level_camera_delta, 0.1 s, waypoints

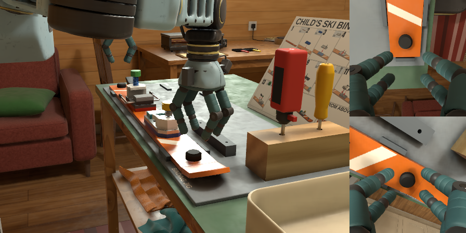R 49 243 694, -1 100 -2, 77 0 -64, 36, tips 19 -26 131, 19 26 131, -19 25 131, -19 -25 131. L -192 204 1310, -4 100 -7, -94 -6 -34, 39, tips 18 28 131, 19 -28 131, -19 -27 131, -19 27 131. Base. Camera 1140, 0 30 95, 100 0 0

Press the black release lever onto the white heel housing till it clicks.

R500500500500500500499t500500500i500500500m500501500r500499500 L501499499500500499501t500500500i500500500m500499500r500500500 B500500500
